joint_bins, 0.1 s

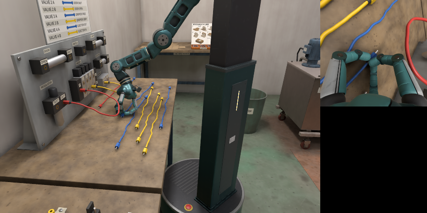R joints -57 27 39 27 -95 -27, 178 416 813, -40 54 -74, 48 81 33, 8, tips 0 -17 138, -3 -2 129, -14 8 139. Torso joints 796. Base. Camera -690 864 1290, 71 -56 -42, -62 -78 -2

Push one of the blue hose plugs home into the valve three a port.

128 128 128 128 128 128 21 128 126 128 133 131 130 126 129 128 128 128 128 128
